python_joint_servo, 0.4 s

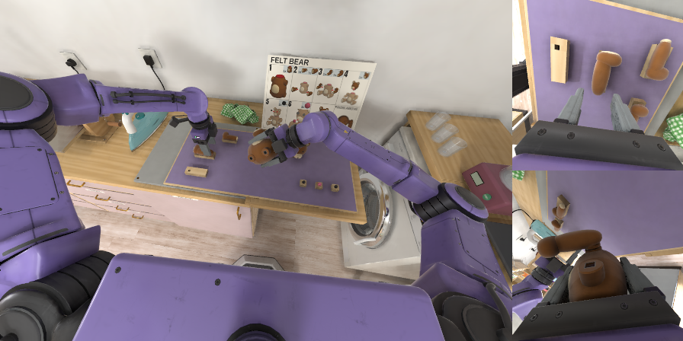R joints 66 38 110 104 82 65 72, 481 33 148, 0 77 -64, -57 -53 -63, 79. L joints 121 35 39 93 -42 -71 -36, 543 235 78, 0 -1 -100, 100 -6 0, 50. Torso joints 788. Base. Head 6 58. Camera 119 7 617, 53 5 -85, 10 -99 0
right.servo_j([1.149, 0.670, 1.919, 1.820, 1.429, 1.132, 1.254])
right.gripper.move(0.079)
left.servo_j([2.120, 0.619, 0.675, 1.615, -0.740, -1.233, -0.631])
left.gripper.move(0.050)
torso.move(0.788)
base.move(0.000, 0.000, 0.000)
head.move(0.101, 1.014)

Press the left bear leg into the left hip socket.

right.servo_j([1.132, 0.662, 1.941, 1.818, 1.409, 1.154, 2.088])
right.gripper.move(0.069)
left.servo_j([2.121, 0.620, 0.675, 1.617, -0.741, -1.232, -0.630])
head.move(0.100, 1.013)
